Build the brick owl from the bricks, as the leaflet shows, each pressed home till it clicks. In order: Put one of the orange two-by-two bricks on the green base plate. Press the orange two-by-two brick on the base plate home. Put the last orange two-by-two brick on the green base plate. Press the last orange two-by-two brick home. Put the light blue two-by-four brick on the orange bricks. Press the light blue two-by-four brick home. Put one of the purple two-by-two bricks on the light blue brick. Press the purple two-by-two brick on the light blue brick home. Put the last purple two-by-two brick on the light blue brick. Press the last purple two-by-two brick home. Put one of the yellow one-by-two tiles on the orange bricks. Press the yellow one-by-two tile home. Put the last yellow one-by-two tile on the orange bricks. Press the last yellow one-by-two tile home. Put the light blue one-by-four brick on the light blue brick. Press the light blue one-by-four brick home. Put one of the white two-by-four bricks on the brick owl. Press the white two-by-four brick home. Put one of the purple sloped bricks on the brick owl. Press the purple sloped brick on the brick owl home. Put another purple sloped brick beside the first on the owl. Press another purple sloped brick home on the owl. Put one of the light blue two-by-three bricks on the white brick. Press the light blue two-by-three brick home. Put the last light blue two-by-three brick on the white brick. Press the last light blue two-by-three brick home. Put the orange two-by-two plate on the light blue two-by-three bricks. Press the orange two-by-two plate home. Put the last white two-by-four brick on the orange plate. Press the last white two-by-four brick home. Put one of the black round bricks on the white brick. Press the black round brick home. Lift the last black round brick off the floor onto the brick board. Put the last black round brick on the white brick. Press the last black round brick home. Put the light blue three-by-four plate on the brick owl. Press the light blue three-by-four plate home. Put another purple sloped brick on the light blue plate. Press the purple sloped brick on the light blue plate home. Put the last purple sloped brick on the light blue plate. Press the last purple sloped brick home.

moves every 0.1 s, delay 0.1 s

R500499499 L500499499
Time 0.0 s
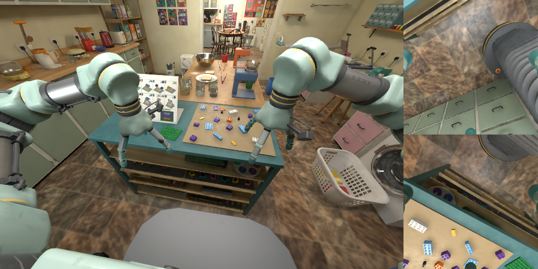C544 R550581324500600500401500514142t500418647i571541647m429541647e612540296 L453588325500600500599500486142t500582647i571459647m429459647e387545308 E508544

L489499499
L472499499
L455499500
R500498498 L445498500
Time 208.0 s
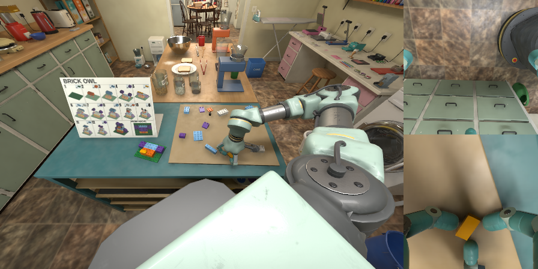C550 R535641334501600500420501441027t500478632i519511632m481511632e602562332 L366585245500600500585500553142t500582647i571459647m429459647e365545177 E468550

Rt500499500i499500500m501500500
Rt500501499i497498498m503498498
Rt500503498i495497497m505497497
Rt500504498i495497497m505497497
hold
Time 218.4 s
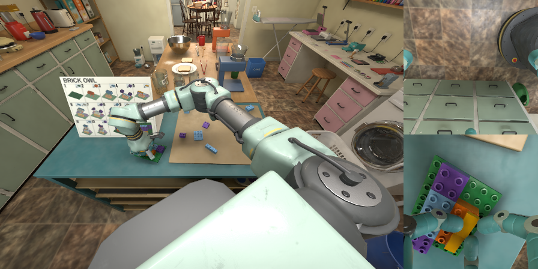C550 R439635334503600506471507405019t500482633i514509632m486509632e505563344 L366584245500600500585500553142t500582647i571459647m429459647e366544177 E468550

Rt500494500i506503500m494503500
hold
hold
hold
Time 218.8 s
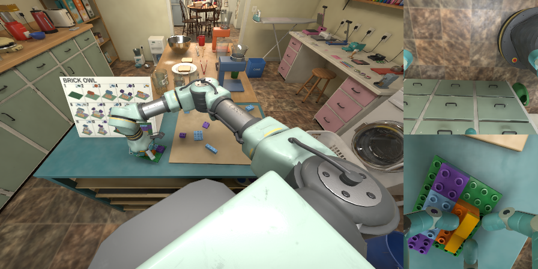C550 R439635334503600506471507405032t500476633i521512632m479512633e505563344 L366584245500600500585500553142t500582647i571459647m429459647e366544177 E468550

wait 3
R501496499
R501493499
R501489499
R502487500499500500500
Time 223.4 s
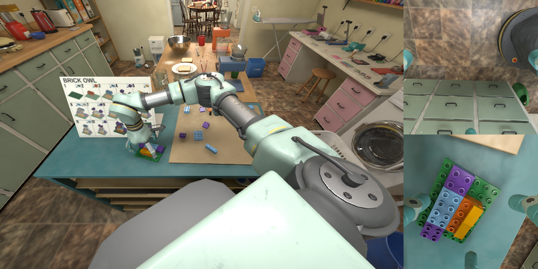C550 R440628336500600500471500404100t500440647i549529647m451528647e509559346 L366584245500600500585500553142t500582647i571459647m429459647e366544177 E468550

Rt500504500i496497500m504497500
Rt500504500i496497500m504498500
Rt500504500i496498500m504498500
Rt500504500i496498500m504498500
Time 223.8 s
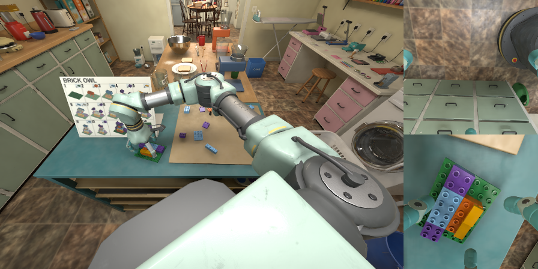C550 R440628336500600500471500404089t500445647i544526647m456525647e509559346 L366584245500600500585500553142t500582647i571459647m429459647e366544177 E468550

Rt500503500i496498500m504498500
Rt500504500i496498500m504498500
Rt500504500i496497500m504497500
Rt500504500i496497500m504497500
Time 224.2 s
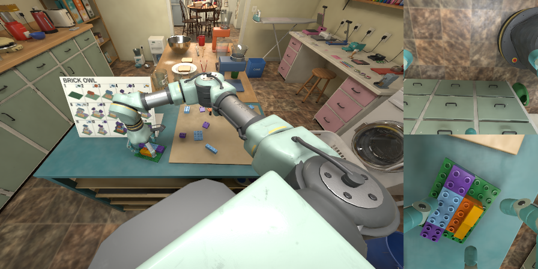C550 R440628336500600500471500404079t500450647i540523647m461523647e509559346 L366584245500600500585500553142t500582647i571459647m429459647e366544177 E468550

Rt500505500i496497500m504497500
Rt500505500i495498500m505498500
Rt500505500i495498500m505498500
Rt500505500i495498500m505498500
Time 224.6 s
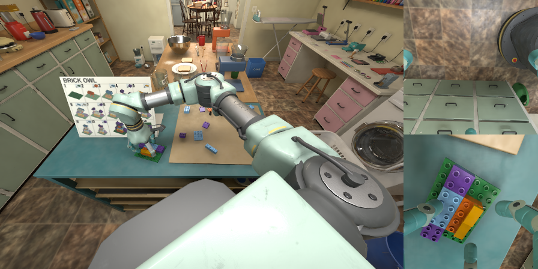C550 R440628336500600500471500404067t500456647i535520647m466520647e509559346 L366584245500600500585500553142t500582647i571459647m429459647e366544177 E468550

Rt500505500i495497500m505497500
Rt500505500i495497500m505497500
Rt500506500i495497500m505497500
Rt500506500i495497500m505497500
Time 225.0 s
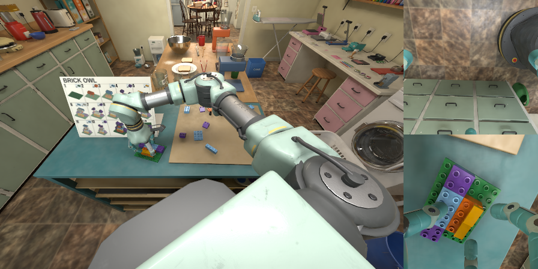C550 R440628336500600500471500404053t500462647i529517647m472517647e509559346 L366584245500600500585500553142t500582647i571459647m429459647e366544177 E468550

Rt500506500i495497500m505497500
Rt500506500i495497500m505497500
Rt500506500i495497500m505497500
Rt500506500i495497500m505497500
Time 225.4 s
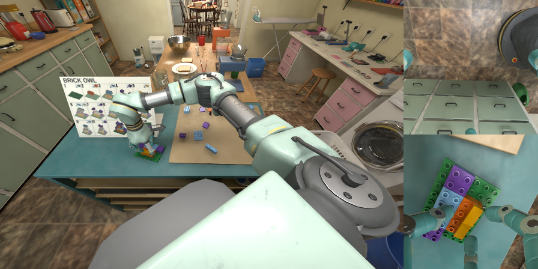C550 R440628336500600500471500404039t500470647i523513647m478513647e509559346 L366584245500600500585500553142t500582647i571459647m429459647e366544177 E468550

Rt500506500i495497500m505497500
Rt500506500i495497500m505497500
Rt500506500i495497500m505497500
Rt500506500i495497500m505497500
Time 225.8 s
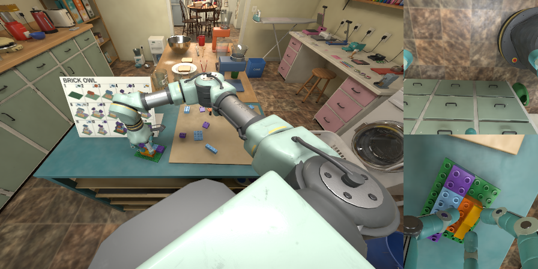C550 R440628336500600500471500404025t500478647i517510647m483510647e509559346 L366584245500600500585500553142t500582647i571459647m429459647e366544177 E468550

Rt500506500i495497500m505497500
Rt500506500i495497500m505497500
Rt500506500i495497500m505497500
Rt500506500i495497500m505497500
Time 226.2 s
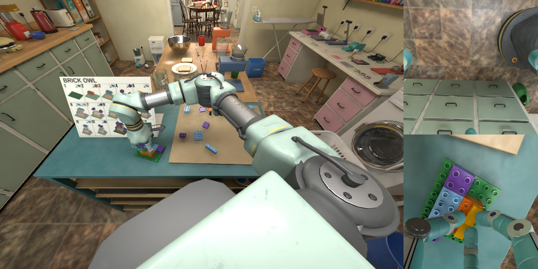C550 R440628336500600500471500404011t500486647i511507647m489507647e509559346 L366584245500600500585500553142t500582647i571459647m429459647e366544177 E468550

Rt500506499i495497499m505497499
Rt500506499i494496499m506496499
Rt500505500
Rt500504500
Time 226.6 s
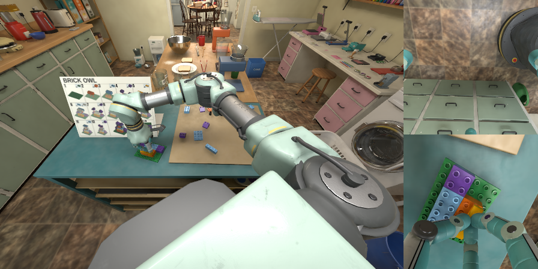C550 R440628336500600500471500404000t500492647i507504648m493504648e509559346 L366584245500600500585500553142t500582647i571459647m429459647e366544177 E468550

Rt500503498i494497497m506497497
Rt500511493i484491490m516491490
Rt500519488i475485481m526485481
Rt500524484i469482473m531482473
Rt500524484
Rm530483473
R501500499
R501502499
R501504499
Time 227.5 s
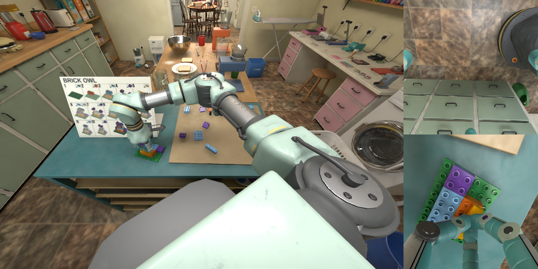C550 R440628336500600500471500404000t500494646i505502647m495502647e509559346 L366584245500600500585500553142t500582647i571459647m429459647e366544177 E468550

R502505499
R502505499
R501504499
R501504499
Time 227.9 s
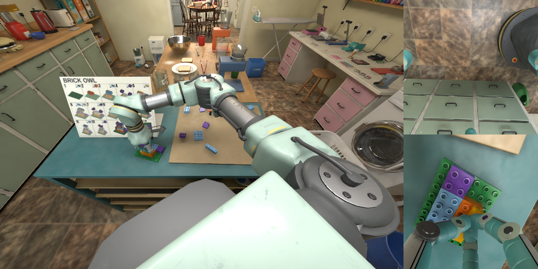C550 R440630336500600500471500404000t500494646i505502647m495502647e509561346 L366584245500600500585500553142t500582647i571459647m429459647e366544177 E468550

R501503499
R501503500
R502504500
R502505500
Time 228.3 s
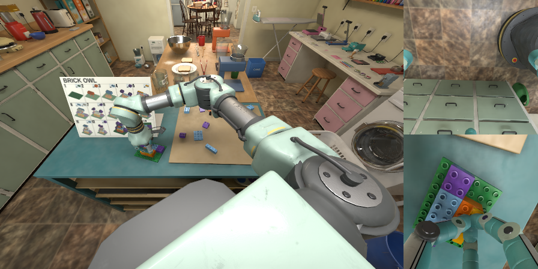C550 R439631336500600500471500404000t500493646i505502647m495502647e509561346 L366584245500600500585500553142t500582647i571459647m429459647e366544177 E468550

R502506499
hold
R502505500
hold
hold
